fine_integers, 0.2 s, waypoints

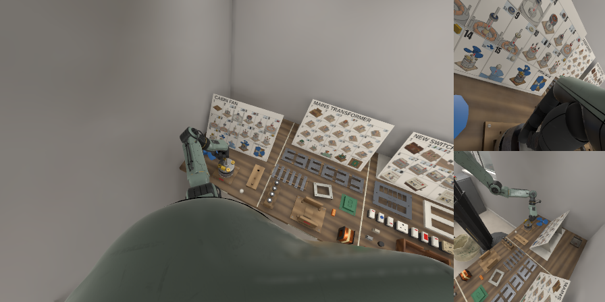R 610 -149 103, -27 -8 -96, 16 -99 4, 0, tips 11 55 145, 25 49 144, 8 52 80, -14 49 72. Base. Head -17 57. Camera 96 -20 1001, 52 -16 -84, -30 -95 0
60970,-14862,10319,30462,2309,-4261,0,1059,5454,14495,2501,4884,14379,796,5244,8032,-1355,4896,7199,0,0,0,-3024,10005

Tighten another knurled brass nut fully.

61145,-14874,10881,30514,2426,-4203,0,2266,7948,13397,2766,3667,13612,795,5250,7740,-1355,4995,6901,2,0,11,-3030,10004
